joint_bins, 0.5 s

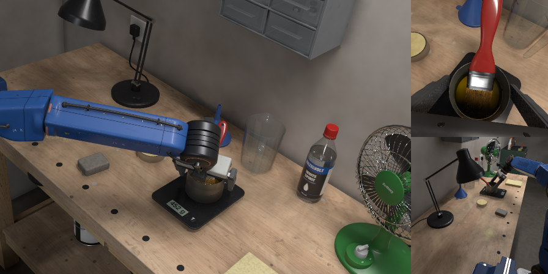R joints 50 9 85 34 78 -80, 817 -484 56, 51 24 -83, 42 -91 0, 128. Camera -15 -1061 932, 65 48 -59, 66 -74 14

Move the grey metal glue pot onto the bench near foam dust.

128 128 129 128 127 128 175
